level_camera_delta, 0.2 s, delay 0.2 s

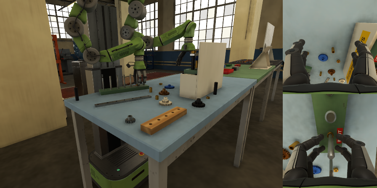R -16 214 1058, 0 100 0, -41 0 91, 30, tips 19 -23 146, 18 23 147, -18 22 146, -18 -22 146. L 332 105 1144, 0 100 0, 72 0 -69, 126, tips 18 74 147, 18 -74 147, -18 -74 147, -18 74 147. Base. Camera 1118, -1 27 96, 100 3 0

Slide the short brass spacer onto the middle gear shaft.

R501455500500500500501i500500500m500501500r500500500 L500500500
